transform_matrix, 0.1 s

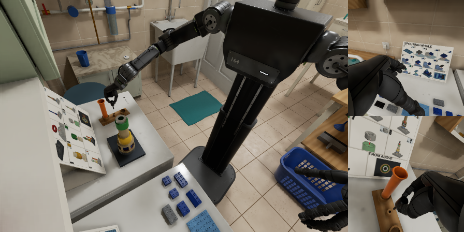R 441 -514 971, 15 9 -98, 56 -83 1, 6, tips 13 26 104, 14 53 105, 5 37 55, -8 34 50, -18 33 45. L 463 280 1257, 21 -61 -77, -94 -34 1, 81, tips 13 10 103, 18 -89 104, 3 -90 105, -11 -90 102, -24 -88 86. Base. Camera 750 148 1581, -56 -42 -71, -67 74 9
right matrix: 0.816 0.556 0.155 0.441 0.549 -0.831 0.091 -0.514 0.179 0.011 -0.984 0.971; gripper: 0.006; thumb: 0.013 0.026 0.104; index: 0.014 0.053 0.105; middle: 0.005 0.037 0.055; ring: -0.008 0.034 0.050; little: -0.018 0.033 0.045
left matrix: 0.265 -0.940 0.214 0.463 -0.719 -0.341 -0.605 0.280 0.642 0.006 -0.767 1.257; gripper: 0.081; thumb: 0.013 0.010 0.103; index: 0.018 -0.089 0.104; middle: 0.003 -0.090 0.105; ring: -0.011 -0.090 0.102; little: -0.024 -0.088 0.086
base: 0.000 0.000 0.000

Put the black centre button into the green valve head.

right matrix: 0.728 0.673 0.130 0.441 0.663 -0.740 0.114 -0.496 0.173 0.004 -0.985 1.027; gripper: 0.000; thumb: 0.014 0.038 0.101; index: 0.015 0.041 0.101; middle: 0.005 0.037 0.054; ring: -0.008 0.034 0.049; little: -0.017 0.033 0.044
left matrix: 0.265 -0.940 0.215 0.463 -0.720 -0.341 -0.605 0.280 0.642 0.005 -0.767 1.257
